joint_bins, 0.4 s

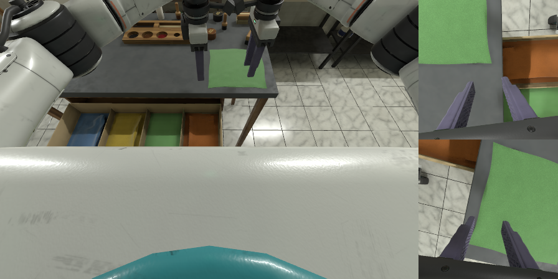R joints 88 18 -86 56 87 -92 -58, 599 -153 877, 0 0 -100, 100 10 0, 51. L joints 86 3 -80 51 80 -95 -38, 580 34 878, 0 0 -100, -100 -9 0, 52. Torso joints 308. Base. Head 0 66. Camera 129 0 1253, 41 0 -91, 0 -100 0

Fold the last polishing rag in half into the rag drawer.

128 129 128 130 128 128 129 102 128 128 128 129 128 128 129 105 128 148 127 108 128 128
